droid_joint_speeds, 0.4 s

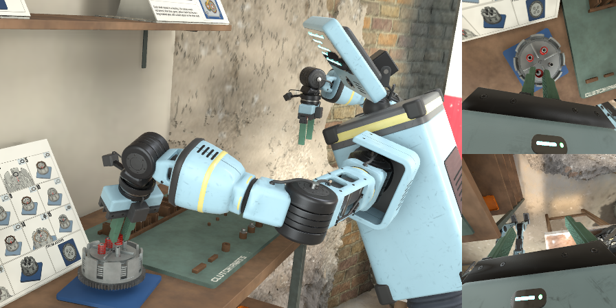R joints 139 70 -91 115 -74 105 -139, 417 -359 191, 0 0 -100, 11 -99 0, 100. L joints 131 91 -92 82 -77 81 -35, 457 624 136, 38 -19 -90, -45 -90 0, 16. Torso joints 407. Base. Camera -226 1566 602, 42 -88 -24, -89 -45 9

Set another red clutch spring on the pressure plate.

[0.00, 0.00, 0.00, 0.00, 0.00, 0.00, 0.00, 0.09, -0.02, 0.00, -0.01, -0.01, 0.01, -0.03, -0.01, 1.00, 0.000, 0.000, 0.000, 0.000]
